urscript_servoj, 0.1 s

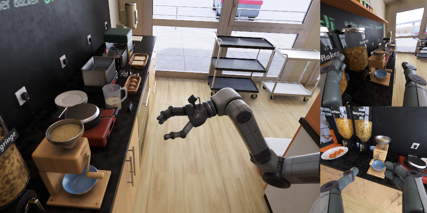R joints 30 10 -27 129 46 -76 78, 523 28 1275, 46 82 -34, 89 -45 13, 59, tips 0 -44 146, 12 32 147, -12 32 147. L joints -8 33 59 122 -84 69 -132, 407 478 1362, 93 -37 -7, -38 -91 -15, 126, tips 0 75 145, 12 -74 147, -12 -74 147. Torso joints 381. Camera 153 396 1724, 60 -56 -58, -66 -75 3
servoj([0.5172, 0.1793, -0.4640, 2.2555, 0.7981, -1.3200, 1.3600]) # right
rq_move(135) # right
set_thumb([0.000, -0.044, 0.146]) # right
set_index([0.012, 0.032, 0.147]) # right
set_middle([-0.012, 0.032, 0.147]) # right
servoj([-0.1473, 0.5696, 1.0312, 2.1234, -1.4613, 1.2112, -2.3101]) # left
rq_move(0) # left
set_thumb([0.000, 0.075, 0.145]) # left
set_index([0.012, -0.074, 0.147]) # left
set_middle([-0.012, -0.074, 0.147]) # left
set_torso([0.381])

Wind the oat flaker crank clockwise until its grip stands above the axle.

servoj([0.5251, 0.1206, -0.5793, 2.1664, 0.6277, -1.3005, 1.4381]) # right
rq_move(163) # right
set_thumb([0.000, -0.034, 0.146]) # right
set_index([0.012, 0.026, 0.147]) # right
set_middle([-0.012, 0.026, 0.147]) # right
